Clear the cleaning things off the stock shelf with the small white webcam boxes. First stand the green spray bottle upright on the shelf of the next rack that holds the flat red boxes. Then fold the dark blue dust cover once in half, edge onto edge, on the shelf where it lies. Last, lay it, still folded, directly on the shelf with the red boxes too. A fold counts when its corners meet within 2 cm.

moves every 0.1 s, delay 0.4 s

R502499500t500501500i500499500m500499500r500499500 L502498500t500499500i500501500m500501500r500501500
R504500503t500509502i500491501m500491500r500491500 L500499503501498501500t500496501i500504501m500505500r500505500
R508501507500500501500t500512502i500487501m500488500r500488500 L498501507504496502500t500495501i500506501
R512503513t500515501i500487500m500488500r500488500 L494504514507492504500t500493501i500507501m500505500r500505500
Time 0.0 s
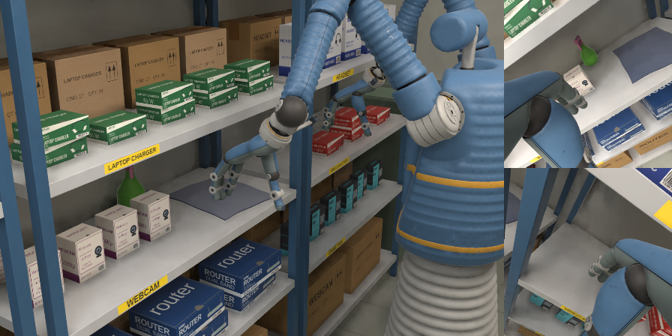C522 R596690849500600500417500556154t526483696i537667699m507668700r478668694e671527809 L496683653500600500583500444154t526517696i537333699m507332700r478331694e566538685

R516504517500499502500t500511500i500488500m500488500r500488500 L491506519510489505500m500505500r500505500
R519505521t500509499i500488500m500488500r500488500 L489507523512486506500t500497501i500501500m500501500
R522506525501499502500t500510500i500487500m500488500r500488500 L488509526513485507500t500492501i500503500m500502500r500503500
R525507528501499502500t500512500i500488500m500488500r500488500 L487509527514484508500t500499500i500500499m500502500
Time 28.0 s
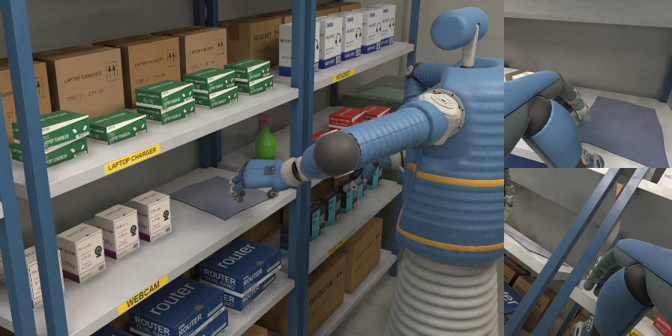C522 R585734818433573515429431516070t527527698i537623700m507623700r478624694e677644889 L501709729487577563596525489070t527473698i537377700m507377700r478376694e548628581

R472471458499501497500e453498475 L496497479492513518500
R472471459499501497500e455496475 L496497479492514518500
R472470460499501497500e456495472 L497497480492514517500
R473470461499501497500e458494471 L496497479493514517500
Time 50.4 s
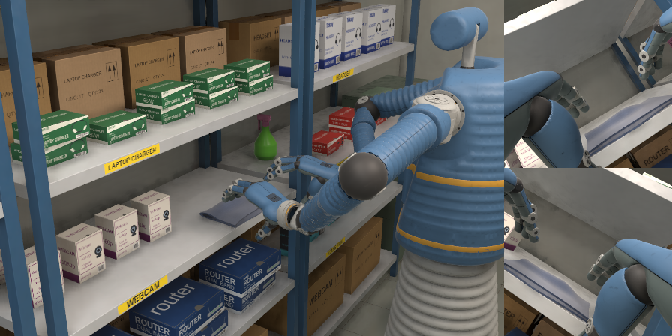C522 R525726760432569525436427524142t527492699i537659701m507661700r478659693e616668836 L492726711452567556546574451143t526509699i537340701m507339700r478341693e555635575

R465516526e502502502 L465517525
R472518521e502506499 L472519520
R482519514e501508496 L482520513
R491518508e501510494 L490519507
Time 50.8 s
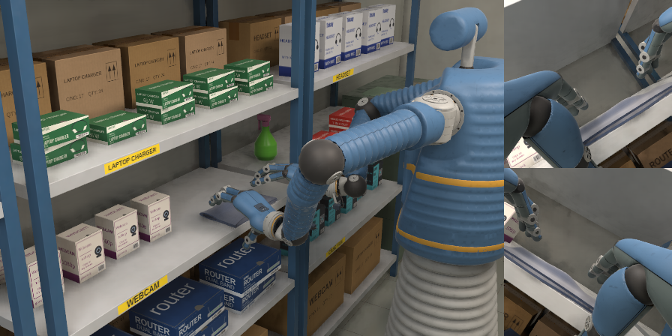C522 R514734768430567526437426523149t526488698i537663700m507662700r478663694e617668836 L481733719451566557545575452150t526513698i537337700m507338700r478337694e540634590

R496516504e501511493 L495517504
R499515502 L498516502
R505511498 L505511499
R512505493 L511505494
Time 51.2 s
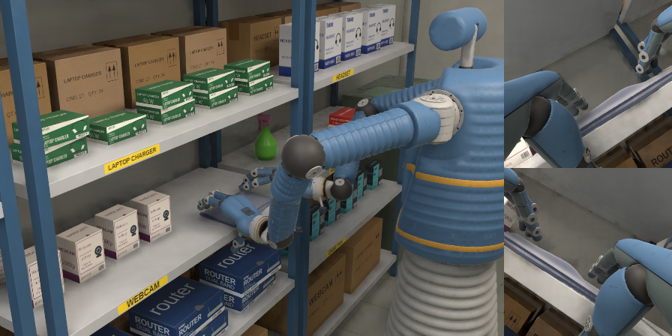C522 R504741774431568526436426523151t526486697i537663700m507662700r478663694e618669837 L472740725451567556545575451151t527514697i537337700m507338700r478337694e530635603

R518501490 L517500490
R521500487 L519499488
R519500489 L518499489
R517498490i500498501 L515497491
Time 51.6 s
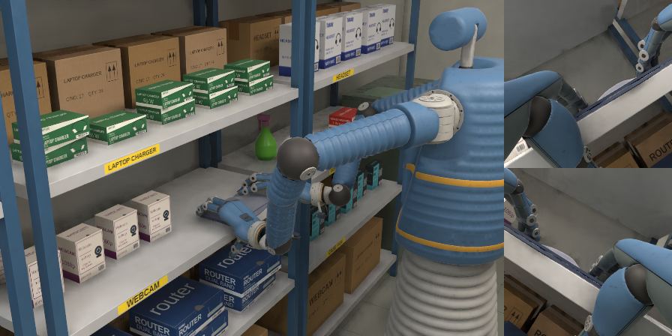C522 R504745775430567526437426523151t526487697i537664699m507664700r478663694e618672835 L471745725450566556545575451151t527514698i537337700m507338700r478337694e528638609

R512489493m500498500e500499500 L512489494
R511480494i500497501 L511478496500500500500i499501500e511493482
R516472490500497500500 L518471494500496501500
R524470483501494502500i500501499 L529470491501493501500
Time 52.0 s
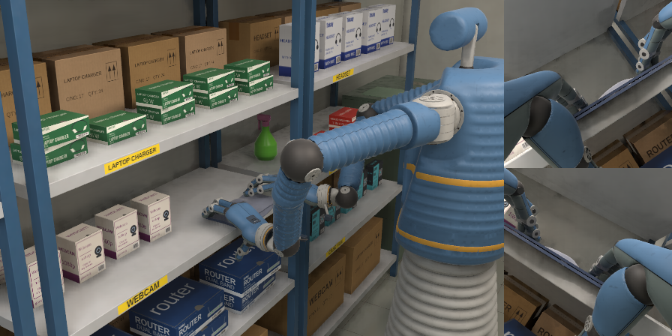C522 R510746770430567525437426523151t526487698i537664699m507664700r478663694e618674834 L477745721450567555545575451151t527514698i537337700m507337700r478337694e530638604

R533474475501491503500i500502499 L542474487502489502500i500499500
R538479471501490504500m500501500e500494505 L548478485503487503500
R539483470501490504500e501497504 L550483484503486504500
R537485472501490503500e500497503 L547486485502486503500
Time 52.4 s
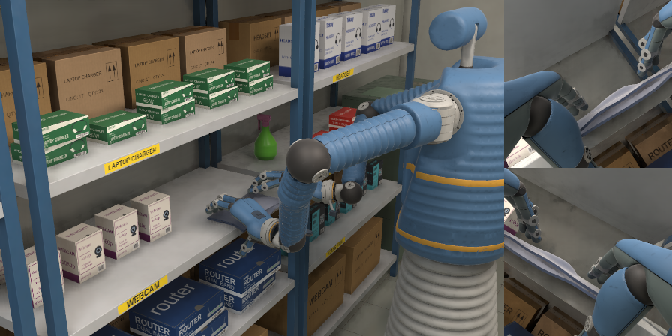C522 R515738767429567523437426521148t526487698i537660701m507662700r478663694e619671837 L482738719448567553547574452150t527513698i536338700m507337700r478337694e535636597

R531487477501491503500e499497500 L540489488502488502500
R524490482500493502500 L531492491501491502500
R515494489 L519495495
R508497494500498500500
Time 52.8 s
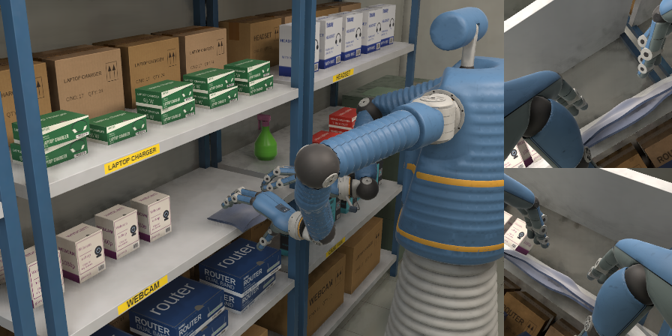C522 R527732756424563516438423513147t526487698i537657702m507663700r478663694e619669839 L497731713438563546551578463150t527513698i536337700m507337700r478337694e537639594

hold
hold
hold
hold
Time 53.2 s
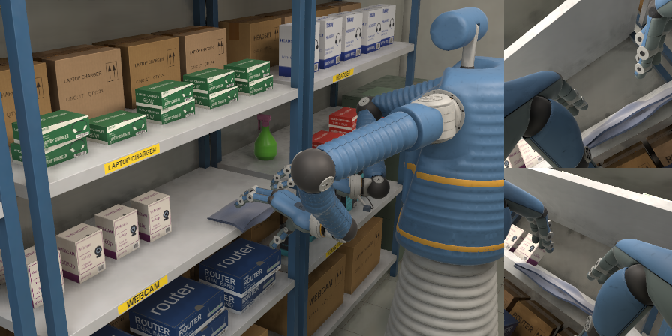C522 R533730751422562511439421509147t526487698i537657702m507663700r478663694e619668839 L505729710433561541552579468150t527513698i536337700m507337700r478337694e535642597

hold
hold
L502499500
hold
hold
